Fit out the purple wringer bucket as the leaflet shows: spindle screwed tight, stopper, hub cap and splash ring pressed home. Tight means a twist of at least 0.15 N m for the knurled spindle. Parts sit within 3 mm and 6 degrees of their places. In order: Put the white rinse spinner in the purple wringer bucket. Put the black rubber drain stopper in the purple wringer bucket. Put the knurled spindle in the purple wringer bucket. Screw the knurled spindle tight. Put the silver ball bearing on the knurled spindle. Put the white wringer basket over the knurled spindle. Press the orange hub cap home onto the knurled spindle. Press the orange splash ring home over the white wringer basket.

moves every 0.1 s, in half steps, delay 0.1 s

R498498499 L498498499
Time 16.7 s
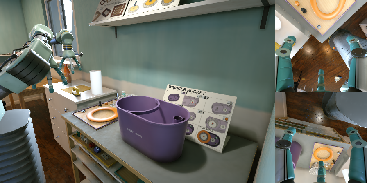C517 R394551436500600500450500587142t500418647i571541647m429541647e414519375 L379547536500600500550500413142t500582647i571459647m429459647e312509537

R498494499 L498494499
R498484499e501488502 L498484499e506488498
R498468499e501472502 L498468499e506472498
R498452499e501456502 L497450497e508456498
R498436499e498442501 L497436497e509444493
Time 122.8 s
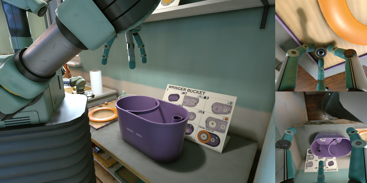C517 R492516379500600500477500597142t500418647i571541647m429541647e495484314 L390631540500600500572500431040t500527647i525486647m475486646e331557505

Lt500496500i495503500m504503500
Lt500499500i499501500m502501500
Lt500495498i495503498m504503498
Lt500491497i491505496m508505497
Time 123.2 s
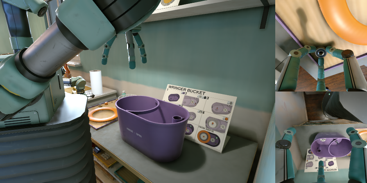C517 R492516379500600500477500597142t500418647i571541647m429541647e495484315 L390631540500600500572500431032t500524647i521488647m479488646e331557505

Lt500489496i488507495m511506495
Lt500491497
hold
Li490506496
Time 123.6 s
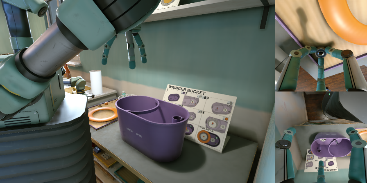C517 R492516379500600500477500597142t500418647i571541647m429541647e495484315 L390631540500600500572500431028t500521646i519489646m480489646e331557505

L497486497
L497472497e498490501
L503452495e497482503
L510436491e498476509
L528416480i491506496m509505497e505468517
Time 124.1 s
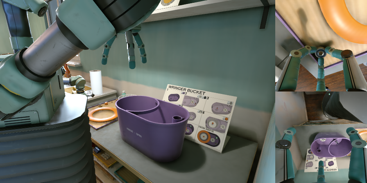C517 R492516379500600500477500597142t500418647i571541647m429541647e495483314 L390628540500600500572500431028t500521646i519489646m481488646e331556505

L547400466e514462527
L564392453500498500500e525460539
L576392444t500493497i491505496m508505496e538462548
L584398435t500494498i492505497m507505497e553468556
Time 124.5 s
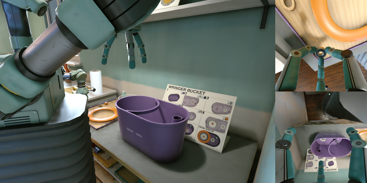C517 R492516379500600500477500597142t500418647i571541647m429541647e495483314 L396615536500600500572500431028t500521646i519489646m480488646e332551508

L591404431500498500500m507504497e565472563
L596412426i493505497e583474568
L601418422500498500500e597474573
L604424419t500495498i494504497m506503498e612470575
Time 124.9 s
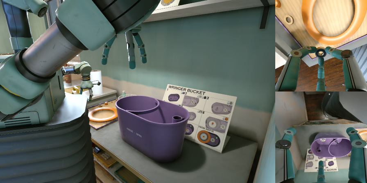C517 R492516379500600500477500597142t500418647i571541647m429541647e495484314 L410600527500600500573500432028t500521647i519489646m480488646e340546516

L604428417m505503498e624462573
L603432415500498500500
L603436415i494503498
L604440413
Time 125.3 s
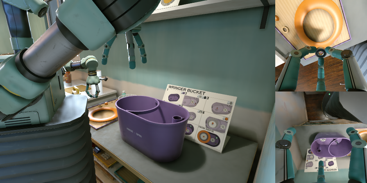C517 R492516379500600500477500597142t500418647i571541647m429541647e494484314 L426589514500600500574500432029t500521647i520489646m480488646e357541527

L608444410
L610446409e665400527
L612448409498498501500
L612452411
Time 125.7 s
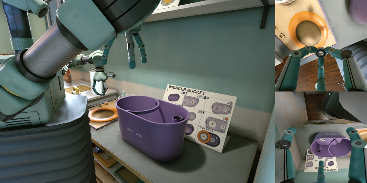C517 R492516379500600500477500597142t500418647i571541647m429541647e494484314 L442581501500600501574501433029t500521647i520488646m480488646e381529535

L613458413
L614464410499498498500
L614472408499498498500
L615480406
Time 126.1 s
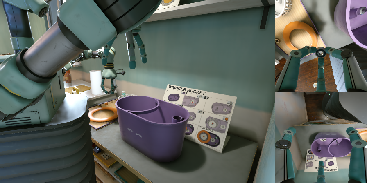C517 R493516379500600500477500597142t500418647i571541647m429541647e495484315 L460574488499600501575501433029t500521647i519488646m480488646e406515533

L617488407
L617496407499498498500
L617506407
L612520409
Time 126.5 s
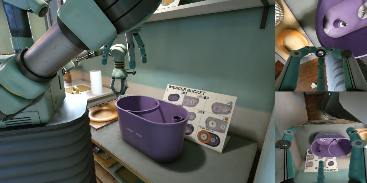C517 R492516379500600500477500597142t500418647i571541647m429541647e495483315 L478572475499600501575501434029t500521647i519488646m480488646e430509525

L606534412499498498500t500496498i494505497
L589548425
L570560439
L545562459499498498500t500494498i492505497m508503497
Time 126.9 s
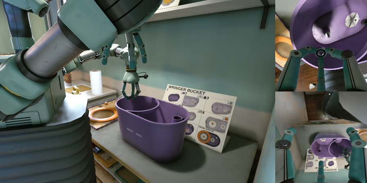C517 R493516379500600500477500597142t500418647i571541647m429541647e494483315 L495576461499600501576501435029t500522646i520489646m480488646e449510514

L526556474t500492497i491506496m510504496
L511538489i490506496m510505496
Li490506495
Li491506496m508505496
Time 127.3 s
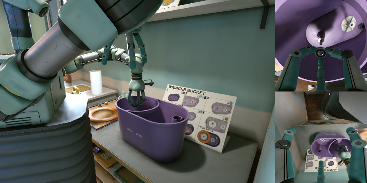C517 R493516379500600500477500597142t500418647i571541647m429541647e494483314 L501585456499600501577501436028t500521646i520489646m481488646e456515509

hold
hold
L498514501
L498532501
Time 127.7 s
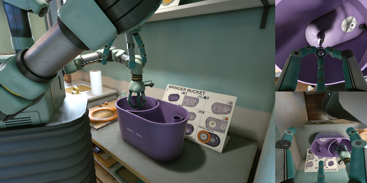C517 R492516379500600500477500597142t500418647i571541647m429541647e494483314 L501587456500600500577500436028t500521646i520489646m481488646e457516509

L498550501
L500556500
L500554500
L500548500
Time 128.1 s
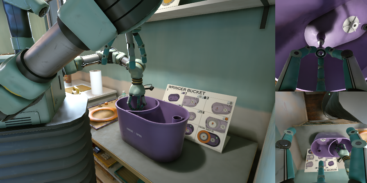C517 R493516379500600500477500597142t500418647i571541647m429541647e495483314 L501593456500600501577501436028t500521646i520489646m481488646e457520509

L498542499i490505495
L498538499
L498538499
L498538499
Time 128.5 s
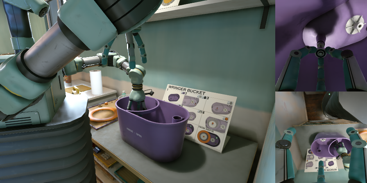C517 R492516379500600500477500597142t500418647i571541647m429541647e495483314 L501600456500600500577500436028t500521646i519489646m481488646e458524509

L498538499i490506496m509506496
L498534499
L498524499
hold
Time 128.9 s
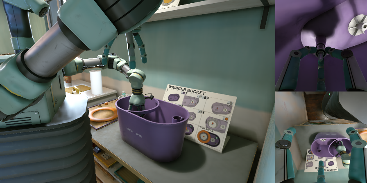C517 R493516379500600500477500597142t500418647i571541647m429541647e494483314 L501606456500600500577500436028t500521646i519488646m481489646e459528509

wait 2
Lt500494498i492505497m508504497
Lt500498499i497502499m503501499
L498498501t500501500i501500500m499500500
Lt500502500i502499500m498499500
Lt500503500i503498500m497499500
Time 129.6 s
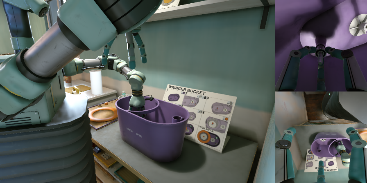C517 R492516379500600500477500597142t500418647i571541647m429541647e495483314 L501608456500600500576500436030t500522646i520488646m480488646e459529509

Lt500504500i503498500m496498500
Lt500506500i504498500m495497500
Lm497498500
Lt500503500
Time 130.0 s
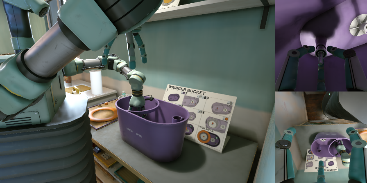C517 R493516379500600500477500597142t500418647i571541647m429541647e495483314 L501608456500600500577500436040t500528646i524486646m475486646e459529509

Li502500500
L498494499t500501500
L498480499
L499460498
L499432498
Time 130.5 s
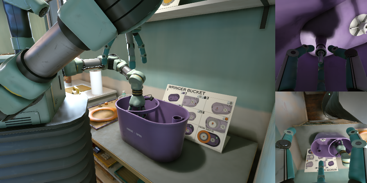C517 R493516379500600500477500597142t500418647i571541647m429541647e494483314 L501607456500600500577500436044t500530646i526485646m475485646e459529509

L500408500
L499384504
L498370515
L492370540
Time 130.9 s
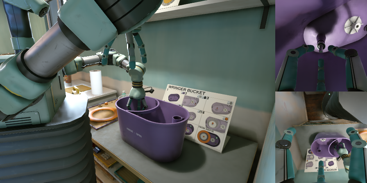C517 R493516379500600500477500597142t500418647i571541647m429541647e494483314 L501593457500600500577500436044t500530646i526485646m475485646e458522509

L486382568
L477404598
L474428622
L472454637
